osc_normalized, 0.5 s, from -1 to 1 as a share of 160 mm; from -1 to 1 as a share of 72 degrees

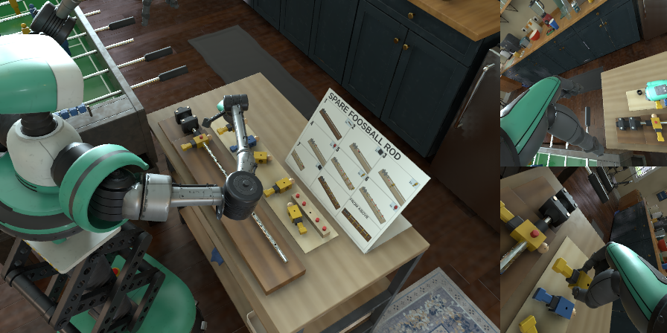R 588 -114 880, 25 -10 -96, 39 92 1, 15, tips 16 26 124, 15 68 125, 6 45 63, -10 42 56, -22 42 51. L 509 64 1269, 0 0 -100, -100 0 0, 96, tips 15 12 123, 21 -106 124, 4 -106 125, -13 -107 122, -28 -104 102. Base. Camera -204 -790 1890, 51 39 -77, 60 -80 0

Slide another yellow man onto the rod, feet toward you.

[-0.505, -0.697, -0.009, 0.000, 0.000, 0.000, 1.00, 0.000, 0.000, 0.000, 0.000, 0.000, 0.000, 0.000, 0.000, 0.000, 0.000, 0.000, 0.000, 0.000, 0.000, 0.000, 0.000, 0.000, 0.000, 0.000, 0.000, 0.000, -1.00, 0.000, 0.000, 0.000, 0.000, 0.000, 0.000, 0.000, 0.000, 0.000, 0.000, 0.000, 0.000, 0.000, 0.000, 0.000, 0.000, 0.000, 0.000]
